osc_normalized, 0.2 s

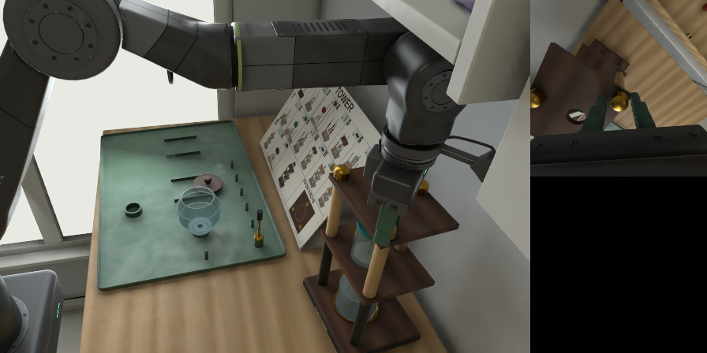R 689 -118 307, 1 0 -100, -69 -73 -1, 35. Base. Camera 416 -498 734, 19 76 -62, 97 -22 3

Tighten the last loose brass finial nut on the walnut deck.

[0.002, 0.000, 0.001, -0.002, -0.001, 0.517, 1.00, 0.000, 0.000, 0.000]
